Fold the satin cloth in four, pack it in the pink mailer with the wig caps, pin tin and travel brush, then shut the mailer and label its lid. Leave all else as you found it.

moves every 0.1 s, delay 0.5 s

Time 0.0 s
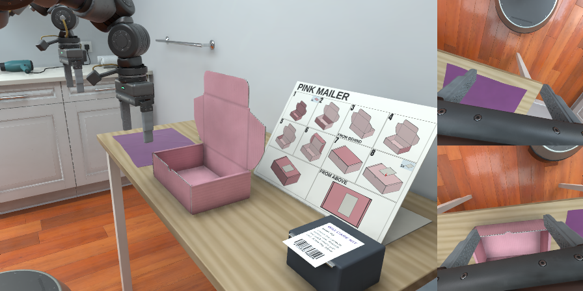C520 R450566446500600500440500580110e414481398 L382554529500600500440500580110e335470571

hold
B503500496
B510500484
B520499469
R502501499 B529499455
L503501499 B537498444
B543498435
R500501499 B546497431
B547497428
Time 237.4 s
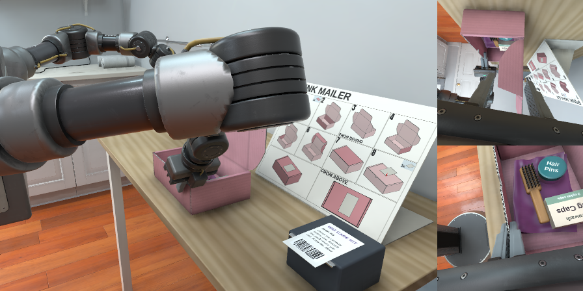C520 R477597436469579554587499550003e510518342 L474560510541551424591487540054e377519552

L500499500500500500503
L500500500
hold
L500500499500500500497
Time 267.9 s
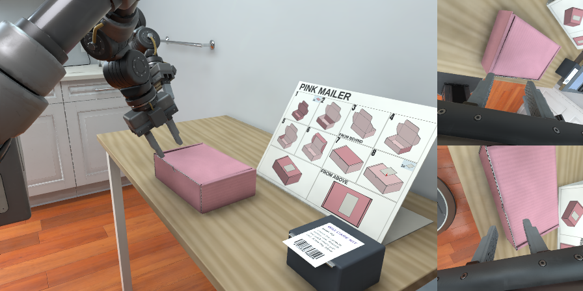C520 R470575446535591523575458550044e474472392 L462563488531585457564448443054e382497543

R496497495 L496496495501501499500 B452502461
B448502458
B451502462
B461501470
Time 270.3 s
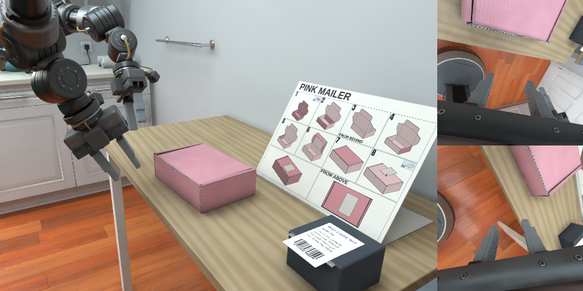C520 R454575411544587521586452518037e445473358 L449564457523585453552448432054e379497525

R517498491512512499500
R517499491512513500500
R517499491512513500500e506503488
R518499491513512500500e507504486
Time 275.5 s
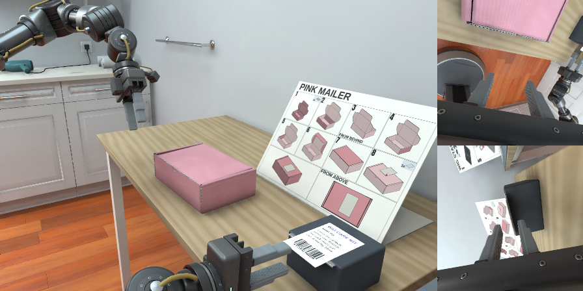C520 R527589362586505551495600497026e453555272 L448563457523585453552448432054e379498525

R508500505
R505500503500500500503
R503499501
hold
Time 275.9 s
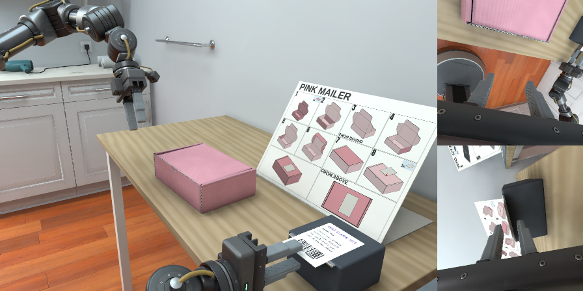C520 R532590365586504551497600498025e456557276 L448563457523585453552448432054e379498525

R500499500500500500494
R499500500500500500472
Re501497501
hold
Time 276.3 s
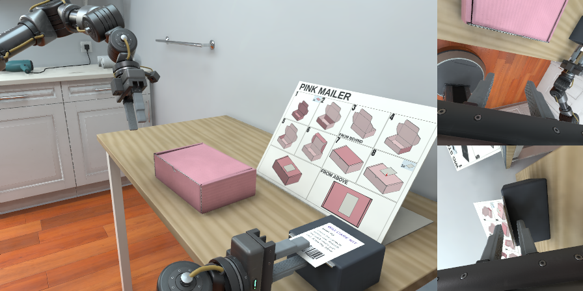C520 R535590367586504551497600498025e457557278 L448563457523585453552448432054e379498525

hold
hold
hold
R500499501499500502500
R500497501498500504500
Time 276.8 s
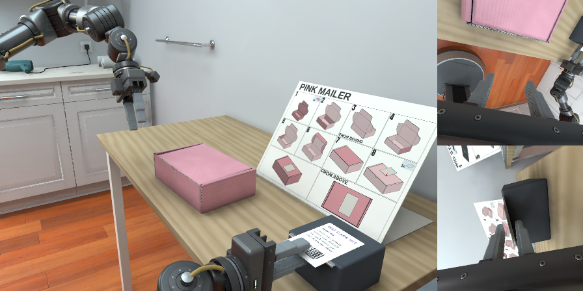C520 R535590367586504551497600498012e458557279 L448563457523585453552448432054e379497525

R500495501497500504500
R500494501497500504500
R500494501498499504500
R500494501498499504500
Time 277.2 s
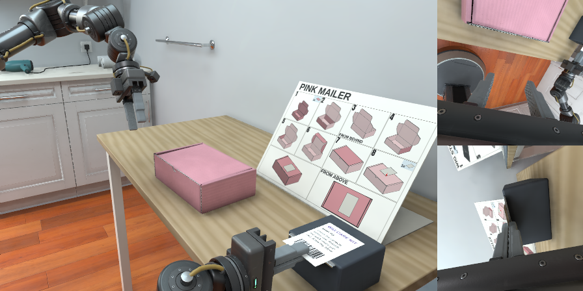C520 R535589367586503551497600498000e458556279 L448563457523585453552448432054e379497525

R500494501497500505500
R499494501497500504500
R499496500
hold
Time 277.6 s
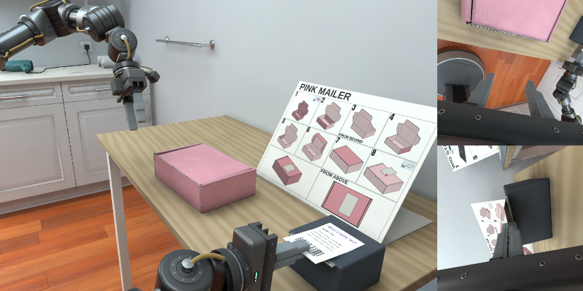C520 R535588367586510551492600495000e458553277 L449563457523585453552448432054e379497525

R500500499500500501500
hold
hold
hold
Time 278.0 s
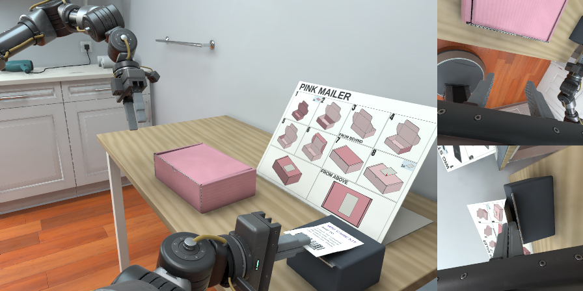C520 R535586368585516550486599491000e458548276 L448563457523585453552448432054e379497525

R499493500 L507499503503500500500
R497486501 L514499506505499499500
R496483502 L517499507506499499500
R495485504 L517500506506499499503
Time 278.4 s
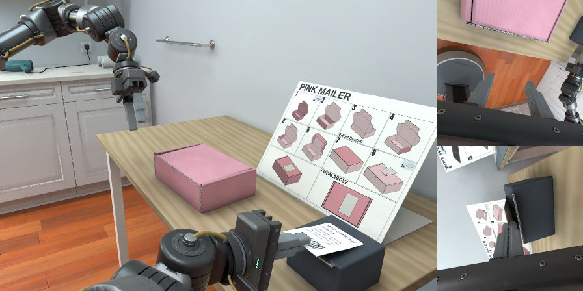C520 R535585367585518550485598491000e457548275 L448563457523585453552448432054e379497525

R493486508 L517499507507499499500
R490489512e504493504 L517499506507499499500
R486491518 L517499505507499499495
R484492522 L517500505506499499500
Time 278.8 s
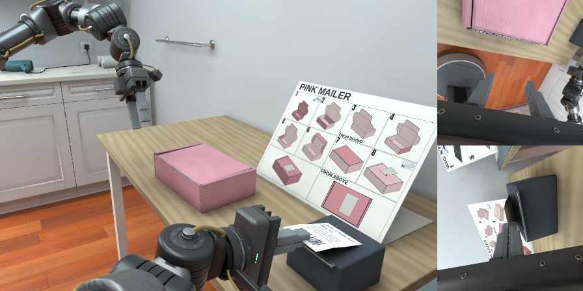C520 R534582368585518550485598491000e457546274 L452563458524587457552451430054e382495522

R482494525 L517500505506499498500
R481496526 L515501505507499499500
R480498527500499500500 L515500504507499499500e511490484
R480500528500499499500 L515499503506499499500
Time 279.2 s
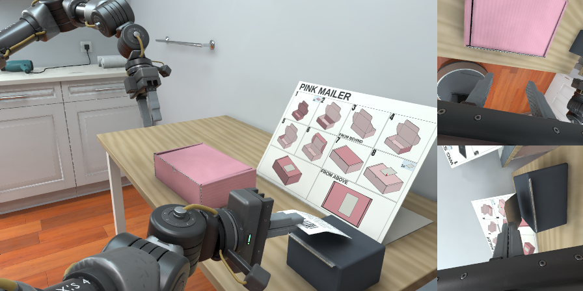C520 R531577371585518550485598491000e458543276 L459563461525590465553457427057e387493516

R480500531501499499500 L514500502506499499500
R480500535501499499500e513509531 L513501501507500499503
R480500538 L514500502507499499500
R480500538500499499500 L513500502506499498500
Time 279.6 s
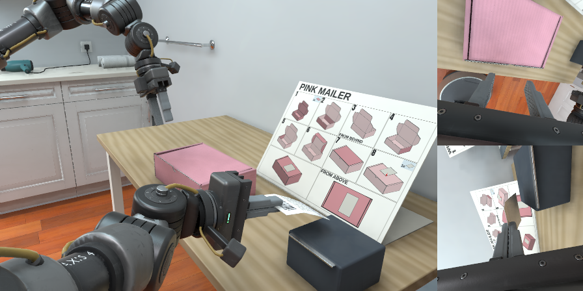C520 R524575380585518550485598491000e461544280 L465563463527592473553462424052e391491512

R479501540500498499500 L513500501506499498495
R479501541e510513546 L513500501507499499494
R479501540501499500500e509511550 L512500501507499499500
R479501538501499499500e507509551 L512501500506499499500
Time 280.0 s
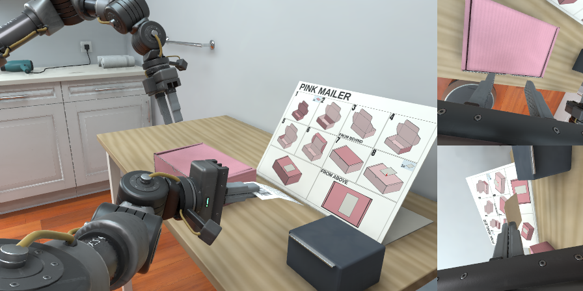C520 R516574393584517552486599491000e466548290 L471563464528594481553469421052e396488505

R479501538e504507552 L512502500506499499500
R481500537500499499500e502504552 L512502499507499499500
R483499534501499499500e499500549 L512501499507499499500
R483500532501499499500e497499547 L512502498506500499500
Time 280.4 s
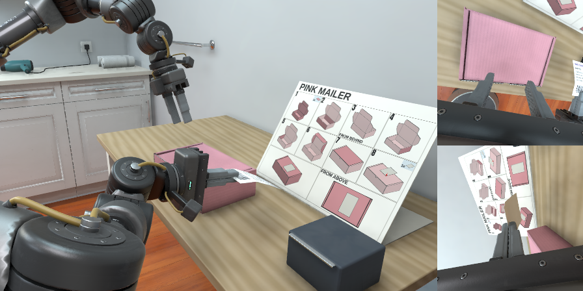C520 R506575412583516554487599491000e472554313 L477563465530595492554476419049e401486496

R483502530e495499545 L512504498506500499500
R484503529e493497543 L512503498506499499503
R484503527e492495542 L511504497507499499500
R485503525e492486541 L511503496507499499500
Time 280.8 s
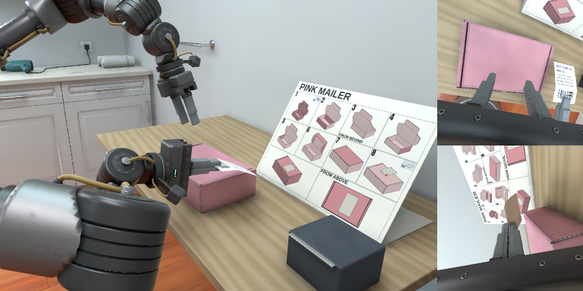C520 R498575427582515555488599492000e473556333 L483564464531595501555483418049e406486488

R486505523e492478538 L511504496507499499500
R488505521e492480532 L511504497506499498497
R487506520e491489525 L511505496506499498500
R488506518e492496519 L510504495506499499500
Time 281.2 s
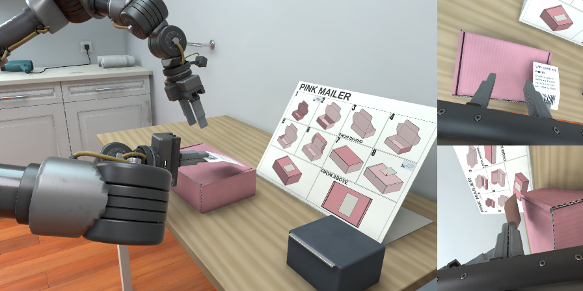C520 R491576439582514556488599492000e470555351 L487565464532594509555490417049e410486481

R492503511e495499510 L506502496
Re498500502 L502500498502500500500
hold
hold
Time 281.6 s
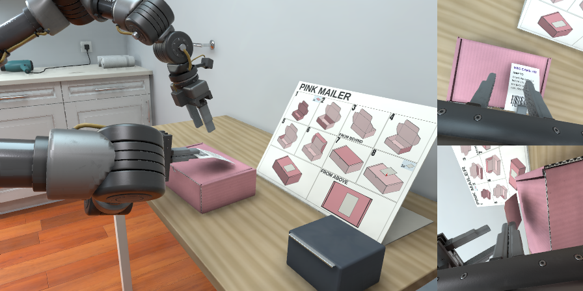C520 R485578449582513556489599493000e467548366 L492567462533593518556496417049e414489472

hold
hold
hold
hold
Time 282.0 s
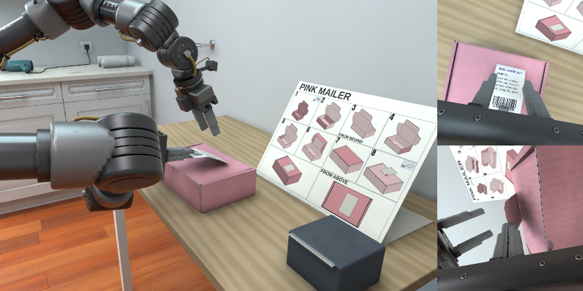C520 R483580452582514556489599493000e465548369 L494568461533591523557500418046e415490468

R500501503 L502505501500500500503
R502502506500499500500 L504509503500500500497
R503502505 L505512504
R502503503 L505511504500500500492
R499503502499499501500 L504511503
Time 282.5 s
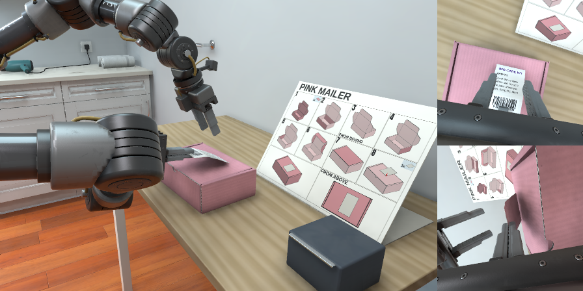C520 R483580452582514556488599492000e466548368 L494568461533591523557500418046e415490468

R497506501 L504511503
R497508498499500502500 L504511503
R498509498499500502500 L504511503500499499497
R498508498 L503511503500499499507
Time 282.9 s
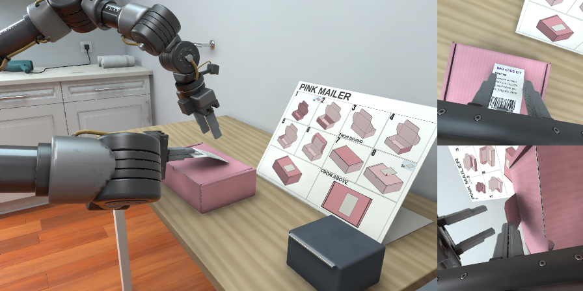C520 R483580454581514556488599492000e466554365 L496571462533591523557500418043e416492468

R498507499 L503510503
R498505499 L502510502e504511503
R499506499 L501510502e504513505
R499505500 L502510502e504512504
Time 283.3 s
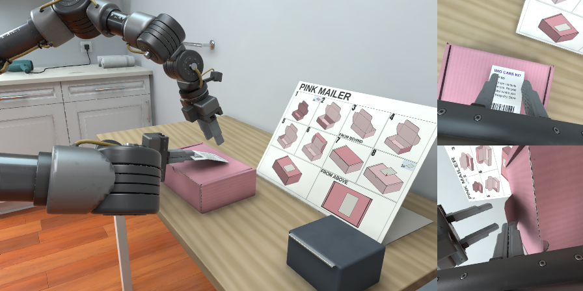C520 R483582454581516557487599491000e466558364 L497576463533591523557500418041e418496469

R499504500 L502510501500500500503e504511502
Re500496501 L502510501e504509501
L501509501500500500495
L501509501
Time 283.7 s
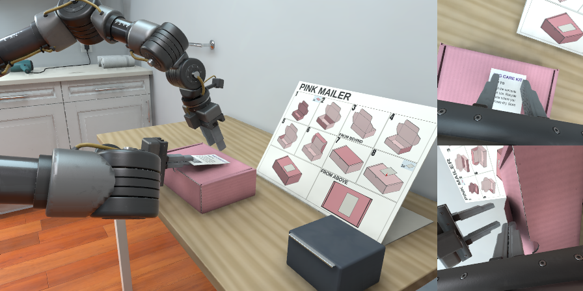C520 R482586454581517557486598490000e465559364 L499581465534591523557500418038e420501470

L501508501
L500507500500500500506
L500505500
L500504500
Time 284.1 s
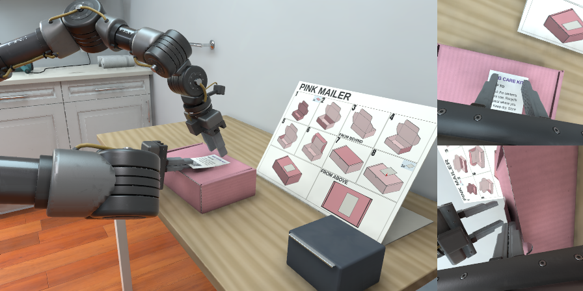C520 R482587454581517557486598490000e465559364 L499585465534591523557500418041e421504471

L501504500
hold
hold
R500500500500500500514
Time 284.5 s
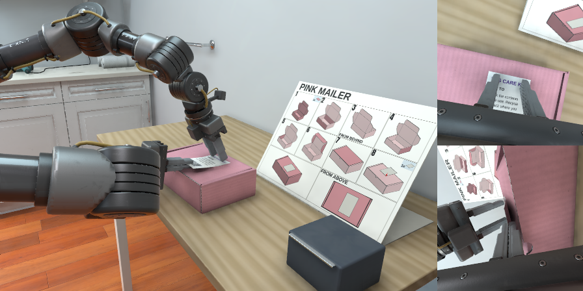C520 R482587454581517557486598490000e465558365 L500588465533591523557500418036e422506471

R500500500500500500507
hold
hold
R500500500500500500506
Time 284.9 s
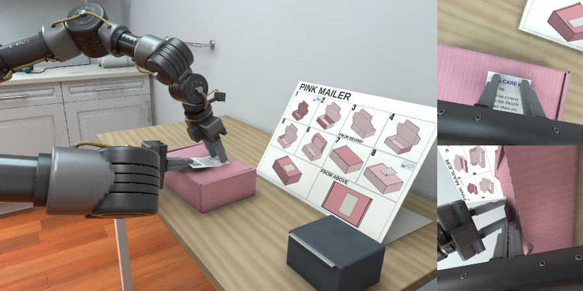C520 R482587454581517557486598490000e465558364 L500589465534591523557500418036e422507471

R498498499
R495497497500500500509e499479510
R491497495e497462519
R487497493500500501506e494449527
